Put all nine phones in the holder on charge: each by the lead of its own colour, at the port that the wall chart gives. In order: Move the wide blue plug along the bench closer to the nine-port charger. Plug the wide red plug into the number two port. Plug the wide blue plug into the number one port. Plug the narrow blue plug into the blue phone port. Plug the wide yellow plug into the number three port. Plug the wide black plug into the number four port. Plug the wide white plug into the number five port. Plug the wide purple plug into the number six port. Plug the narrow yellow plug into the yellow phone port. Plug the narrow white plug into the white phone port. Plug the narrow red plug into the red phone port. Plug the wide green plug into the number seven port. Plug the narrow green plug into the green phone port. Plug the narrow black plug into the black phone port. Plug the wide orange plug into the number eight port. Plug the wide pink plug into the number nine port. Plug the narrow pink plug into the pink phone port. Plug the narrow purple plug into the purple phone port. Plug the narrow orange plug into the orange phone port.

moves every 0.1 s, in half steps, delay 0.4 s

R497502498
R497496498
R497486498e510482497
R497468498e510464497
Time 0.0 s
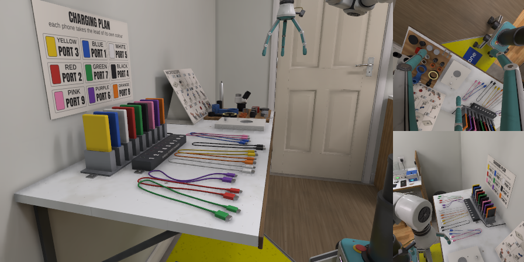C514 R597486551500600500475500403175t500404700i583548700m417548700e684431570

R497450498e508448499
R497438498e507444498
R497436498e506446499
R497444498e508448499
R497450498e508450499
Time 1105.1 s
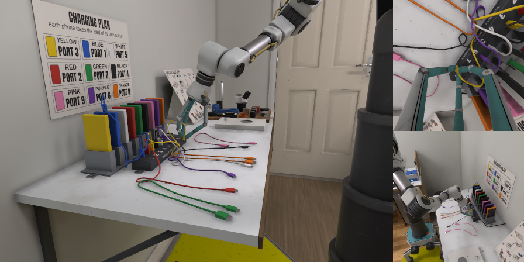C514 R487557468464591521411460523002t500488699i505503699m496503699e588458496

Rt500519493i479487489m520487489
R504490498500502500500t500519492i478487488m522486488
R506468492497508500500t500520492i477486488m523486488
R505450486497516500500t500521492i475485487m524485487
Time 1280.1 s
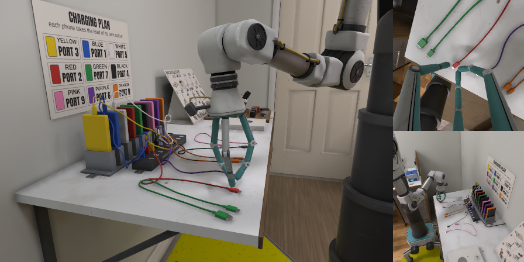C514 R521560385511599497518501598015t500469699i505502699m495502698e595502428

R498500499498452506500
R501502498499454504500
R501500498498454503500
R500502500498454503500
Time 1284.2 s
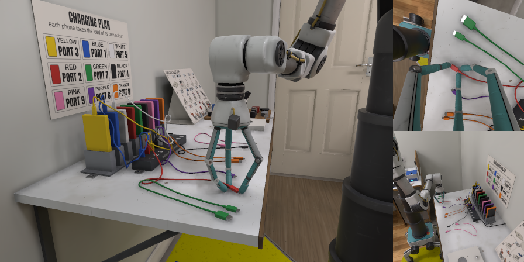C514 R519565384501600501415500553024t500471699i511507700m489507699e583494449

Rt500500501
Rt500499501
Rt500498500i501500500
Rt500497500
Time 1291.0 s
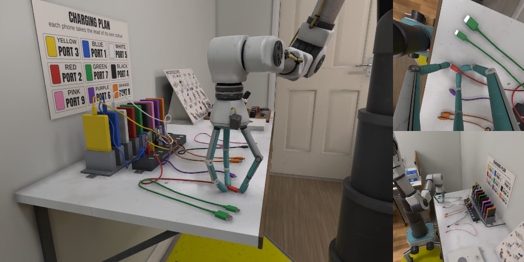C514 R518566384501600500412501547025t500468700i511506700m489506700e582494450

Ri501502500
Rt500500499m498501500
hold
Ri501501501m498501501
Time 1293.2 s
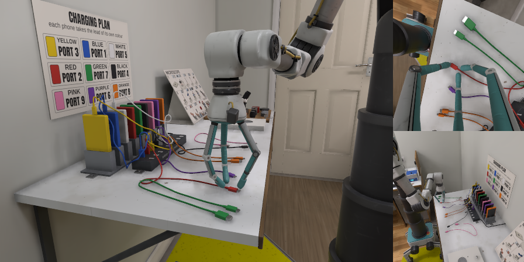C514 R517563385502600499411502546025t500469700i511506700m488506700e581493451

R500508503
R502506501
hold
hold
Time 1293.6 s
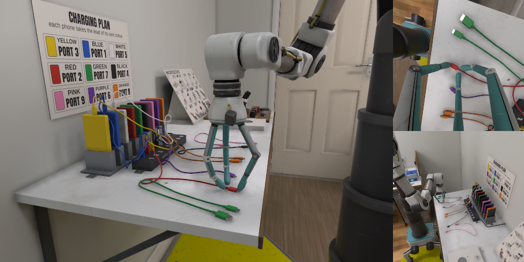C514 R518565385502600499416502553025t500469700i511506700m488506700e583494450

Rt500500499
hold
hold
R502502501t500501500
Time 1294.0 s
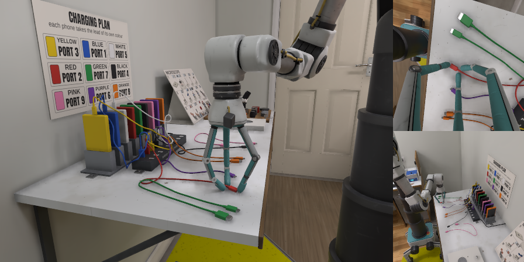C514 R518565385502600499416502554025t500469700i511506700m488506700e583494450

hold
R502502501502500501500t500501501
R503502500502500504500e493498500
R503502500505500506500t500500502
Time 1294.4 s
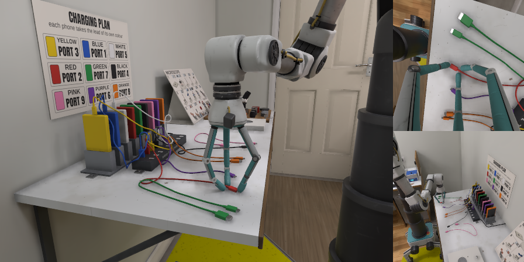C514 R518565385502600499416502554025t500469699i511506700m488506700e583494450

R504502501
R504502501502500504500t500501500
Rt500501499
Rt500501497
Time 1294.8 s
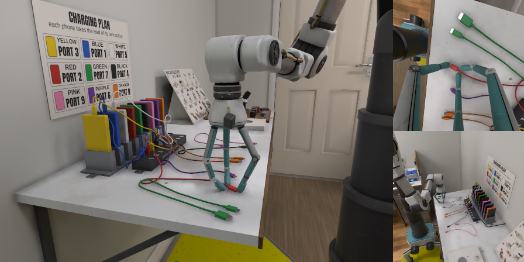C514 R518565385500600500416500554025t500469700i511506700m488506700e583494450

R502502501t500500497
Rt500500497
Rt500499501
hold
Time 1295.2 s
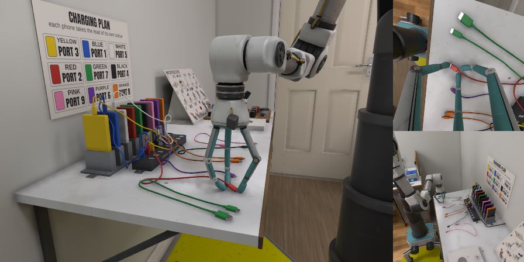C514 R518565385499600501416498554025t500469700i511506700m488506700e584494450

R500500503498500499500
R499494504493500490500t500500502
R495486506487498478500
R491484508481496468500
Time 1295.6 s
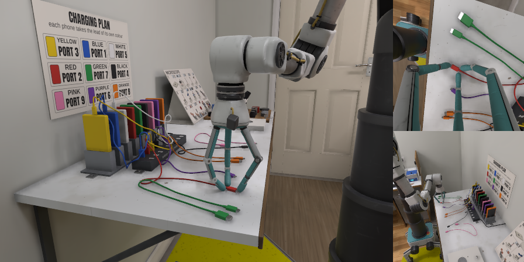C514 R518566385499600501416498554025t500469699i511506700m488506700e584494450

R490488507479496464500t500500499
R488492506478496466500
R489494504480498467500
R494496505485498476500
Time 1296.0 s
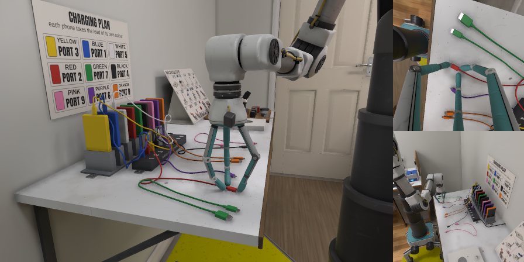C514 R518564386509599495416510553025t500469701i511506700m488506700e580493450

hold
R502500501
hold
hold
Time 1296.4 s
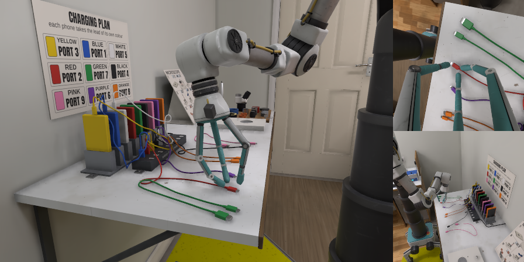C514 R517562386528595484419532549025t500469699i511506700m488506700e574492449

Rt500512500i498499499m502499499
hold
Rt500510500i499499500m502499500
hold
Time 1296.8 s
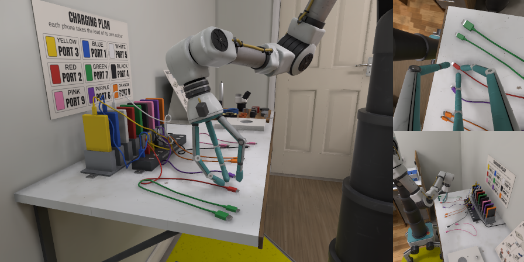C514 R517562386530594483420534549025t500469699i511506700m488506700e573491449

hold
hold
hold
hold
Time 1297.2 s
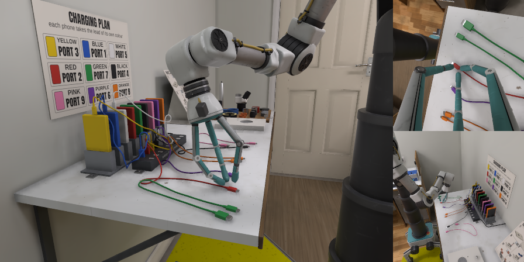C514 R517562386530594483420534549014t500481699i510505699m490505700e573491449

hold
R503508502500502500500
R503514502500504500500
R505520504500506500500
R503520502499506502500
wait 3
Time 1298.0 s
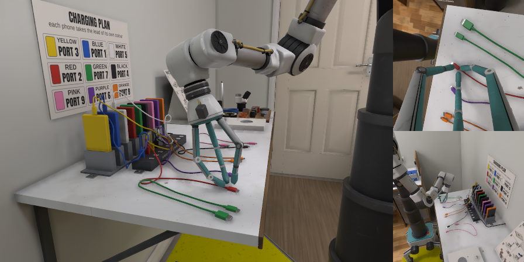C514 R517564386529594482421534550014t500482700i510505700m490505700e574492449

hold
hold
R504502501
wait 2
Rm500501500
Ri499501500
Rm500501499
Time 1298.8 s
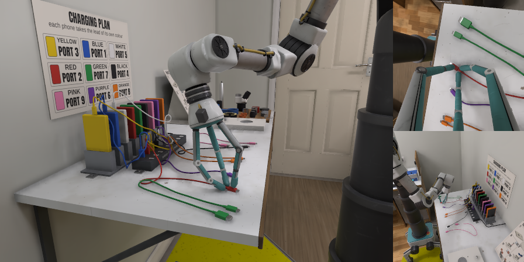C514 R517565386529594482421534551014t500482700i510505700m491505700e575492449

hold
Ri497499500m501499500
Ri495498500
Ri494497500m502499501
Ri499499500m501499500
Ri502500500m501499500
Ri504502499m502499500
hold
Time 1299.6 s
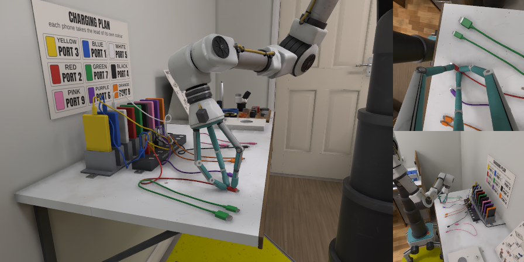C514 R517565386529594482421534551010t500482700i505504700m492505699e575492449

Ri501501500m501500500
Rm499501500
hold
Ri499499500
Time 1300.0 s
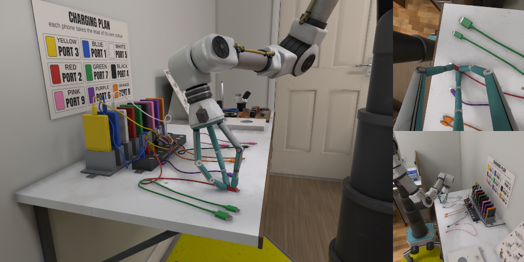C514 R517565386529594482421534551011t500482700i508505699m493504700e575492449

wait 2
R511500496500494500500
R519500492500488500500
R527500488500484500500
R528502486500482500500
R528502486500484500500
R527502488500484500500
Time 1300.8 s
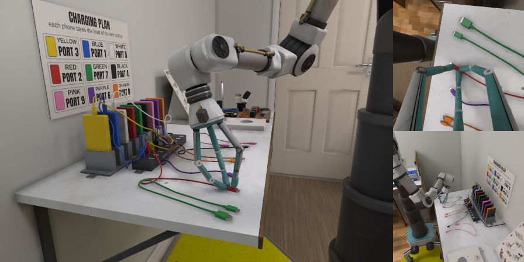C514 R518565385529594483420534549011t500482700i508504699m492505700e575492449

R527502488500484500500
R528502489500486500500
R528502489500488500500e496498499
R527500490500488500500
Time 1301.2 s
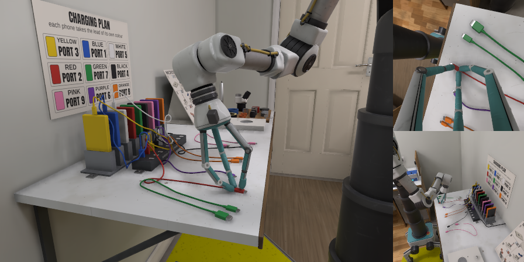C514 R523565383531594486415534541011t500482700i508504699m492505700e575493448

R529500492500490500500
R529502492498490499500
R530502490498490499500
R527502490500490500500
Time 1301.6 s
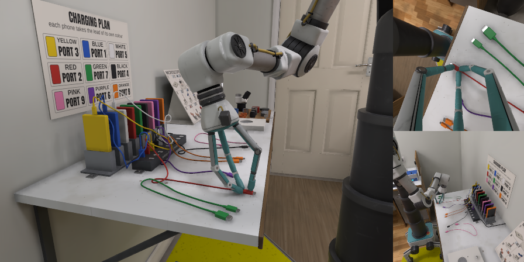C514 R527565381532594488412534534011t500482700i508504699m492505700e576493449

R519502494
R511502498
hold
hold
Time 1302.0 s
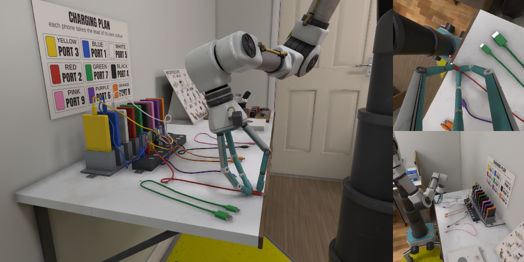C514 R532565379533594490410534528011t500482700i508504699m492505700e577493449

hold
R506500499503500510500
R508500499506500519500
R511500498508500529500
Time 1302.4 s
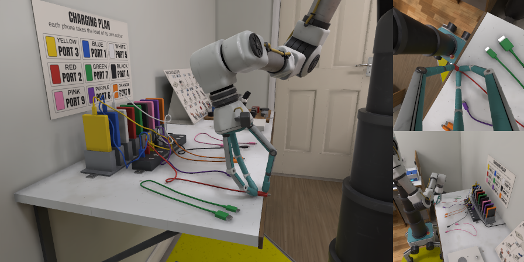C514 R533565379533594491410534527011t500482700i508504699m492505700e577493448

R511500498508500529500
R508500499506500522500
hold
Rt500501500
hold
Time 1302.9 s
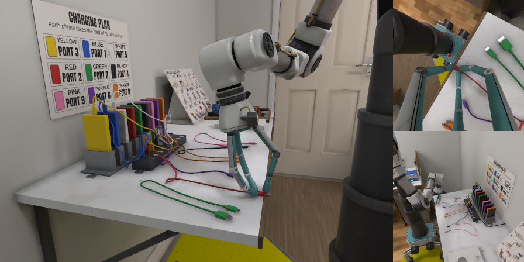C514 R533565379522597494407523528011t500482699i508504699m492505700e582494450

hold
Rt500501501i506504500m494503500
hold
hold
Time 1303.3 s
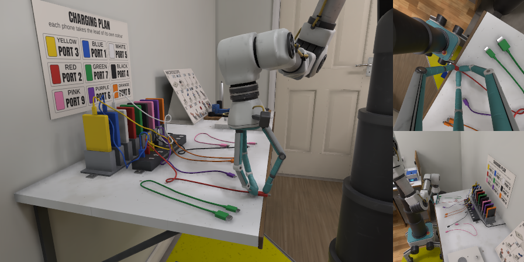C514 R533565379515599496406516529010t500482699i508504699m492505700e584494451

Rm499501500
hold
Rt500500499
Rt500499499
Rt500499498
Rt500499499
hold
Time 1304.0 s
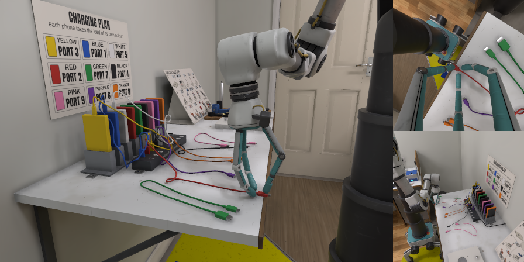C514 R533565379515599496406516529019t500482699i514508699m487508700e584494451

Rt500501502
Rt500501503
Rt500503503
Rt500502503
R502506501500500503500t500501501
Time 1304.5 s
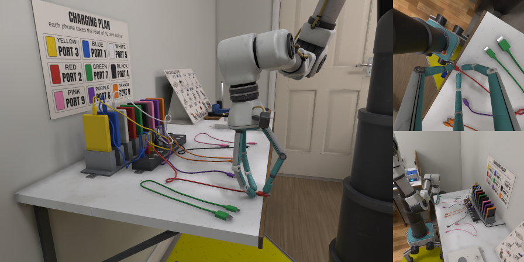C514 R533565379515599496406516529020t500482699i514508699m487508700e584494451

R504506501501500506500t500500499
R508508499t500499497
R508506499502500507500t500496497
R508504499t500496497
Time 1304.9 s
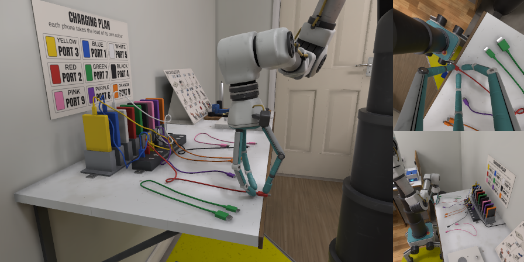C514 R533564379516599496406516529019t500483702i514508699m487508700e583494451

hold
Rt500501501
Rt500503502
hold
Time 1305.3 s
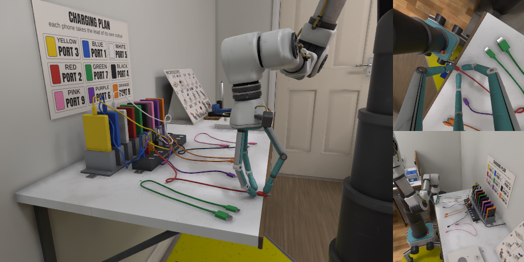C514 R534565379513599497405513529021t500480698i514508699m487508700e585494451

R500502503498500499500
R495502504496502489500t500501501
R490504507492502477500t500501501
R485504506490502467500t500502501
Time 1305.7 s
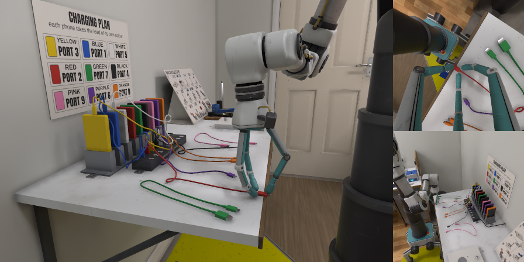C514 R534565378512599497405512529020t500481699i514508699m487508700e585494451

R485504506490502467500t500502500
R489502504492502477500t500502499
R496502502t500500499
R502502501498500496500t500498499
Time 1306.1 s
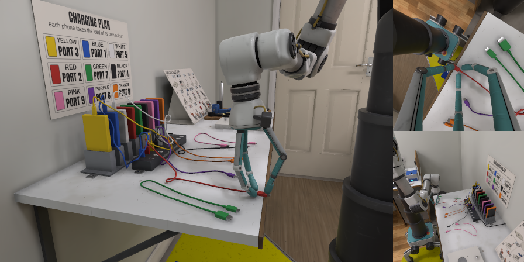C514 R533565379522597494407523529019t500483700i514508699m487508700e582494450

Rt500498500
Rm499501500
Ri494497500m503498500
Rm510494500
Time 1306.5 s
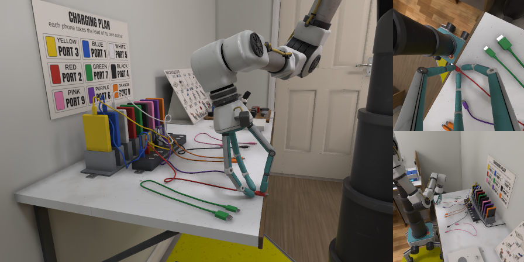C514 R533565379532594490410534529018t500483699i513508699m487507699e578493448

Rm509495501
R502502501m505497500
Rm499501499
Ri499499500m496502498
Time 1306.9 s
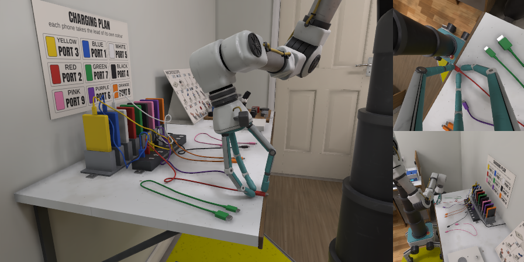C514 R533565379533594490410534528013t500482699i509506699m491505700e578493448

Ri499499501m495503499
Rm498501500
Rm501500501
Ri500500499
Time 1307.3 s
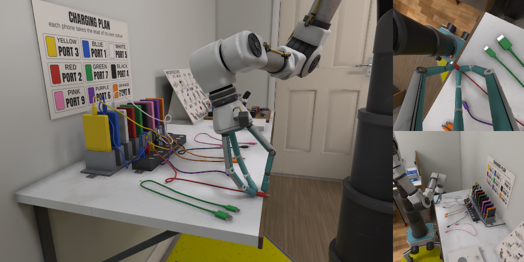C514 R533565379533594490410534528010t500482699i508505699m494504699e578493448

Ri501501499
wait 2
R507502500
R511502498
R514502498500498500500i500499500
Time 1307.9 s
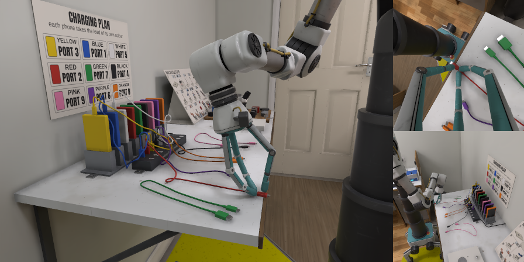C514 R533565379533594490410534528011t500482699i508505699m492505699e578493448

R514500498
R514500498
R514502498500498500500
R511502498
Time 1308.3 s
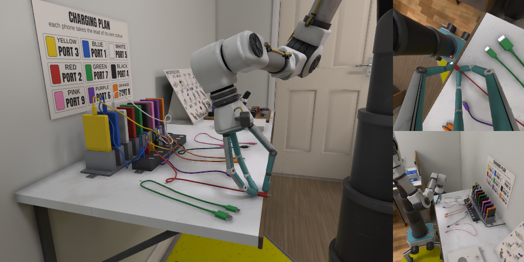C514 R534565379533594490410534528011t500482699i508505699m493505699e579493448

R506502499
R498500503500500503500
R492500504501500506500
R495502504505500516500
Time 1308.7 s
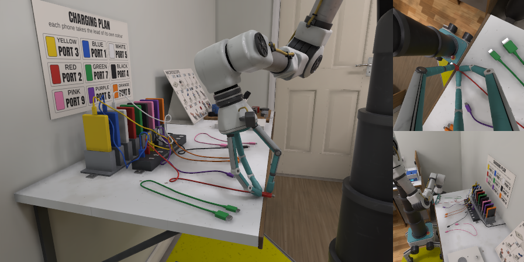C514 R536565378533594490410534527011t500482699i508504699m493505699e580494448

R502502501508500526500
R507502498508500523500
hold
hold
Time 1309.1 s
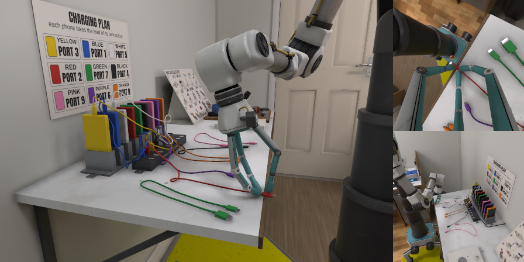C514 R534565379530595491409531527011t500482699i508504699m493505699e580494449

R502504501
hold
Rt500501500
hold
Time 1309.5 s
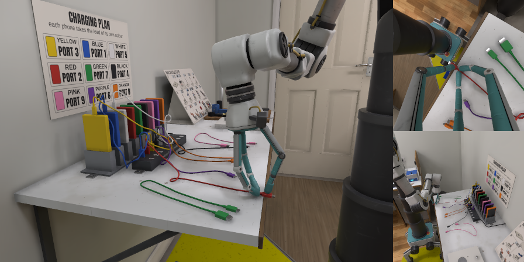C514 R534565378520598495406521528011t500482699i508504699m493505699e583494450

hold
Rt500501501i503503500m496502500
Ri505504500m494503500
hold
Rt500503499
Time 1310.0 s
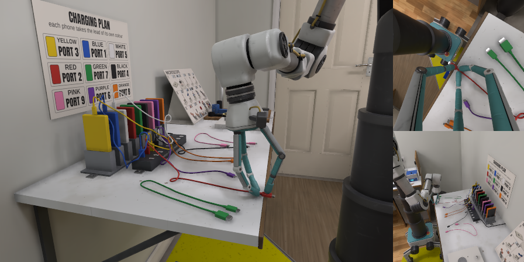C514 R534565378520598495406521528011t500482699i508504699m492505699e583494450

hold
Rt500504497
hold
hold
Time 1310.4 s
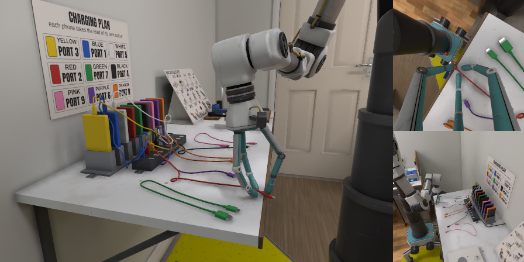C514 R534565378520598495406521528019t500482700i513508699m487508700e583494450

Rt500498501
Rt500497502i501501501
Rt500497502m500501501
Rt500496503i501500501
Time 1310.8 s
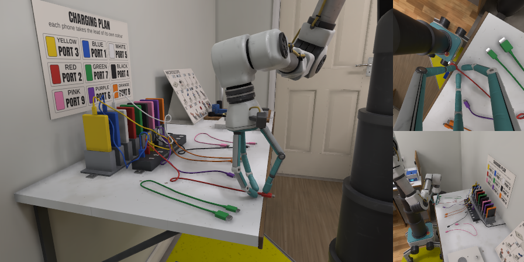C514 R534565378520598495406521528017t500486697i513507699m487507699e583494450

Rt500495503
Rt500496502m500500499
Rt500499500
Rt500502498i500500499
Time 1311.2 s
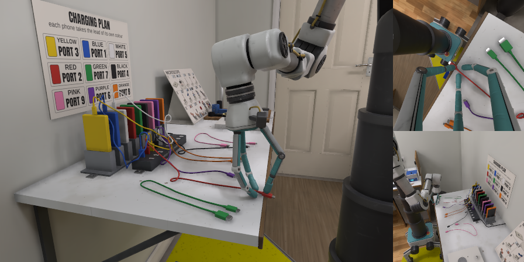C514 R534565378520598495406521528020t500482700i514508700m487508700e583494450

Rt500506496
Rt500507496
Rt500507496
Rt500501500m500500501
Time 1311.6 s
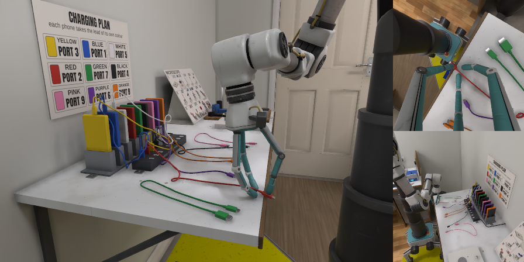C514 R534565378520598495406521528021t500480701i513508700m487508699e583494450

Rt500497502i500501501
R504502501501500506500t500496503i500501502m500500502
R508502499503500510500t500497502i500501501m499501502e502500507
R512502497503500512500
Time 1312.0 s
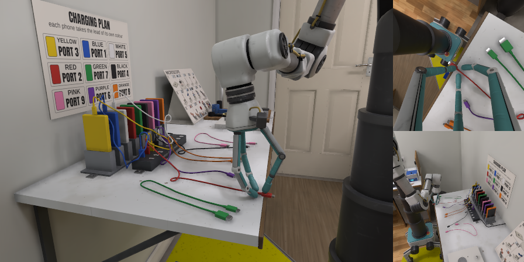C514 R534565378520598495406521528016t500487696i513507699m487507699e583494450

R512502497503500512500t500497502m499502500
R512504497504500515500t500497502m499501499
R511504498504500515500i500499499m499500497
R511504498505500516500t500501499m500499498
